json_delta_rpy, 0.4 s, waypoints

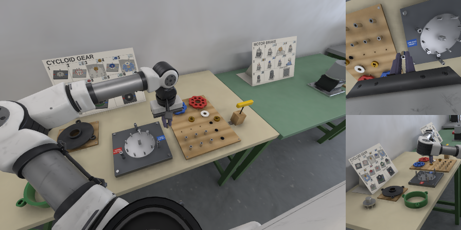R 612 -134 95, 0 0 -100, 0 100 0, 11. Base. Camera 246 -27 535, 66 -24 -72, -34 -94 0

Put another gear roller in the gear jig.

{"arm": {"position": {"x": -0.9, "y": 67.4, "z": -23.7}, "rotation": {"roll": 0.3, "pitch": 0.0, "yaw": 0.0}, "grip": 0.00}}
